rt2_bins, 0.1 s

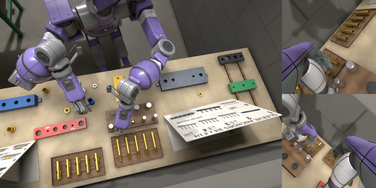R 480 -227 249, 0 0 -100, 100 0 0, 96, tips 15 -12 123, 21 106 124, 4 106 125, -13 107 122. L 613 -125 103, 0 0 -100, -82 58 0, 40, tips 15 -20 124, 24 -74 125, 6 -75 125, -10 -40 65. Base. Camera 748 -120 920, -27 16 -95, 41 91 4

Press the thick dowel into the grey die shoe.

0 128 128 128 128 128 128 0 128 128 128 128 128 128 128 128 128 128 128 128 128 128 128 128 128 128 145 128 128 128 128 128 128 128 128 128 128 128 128 128 128 128
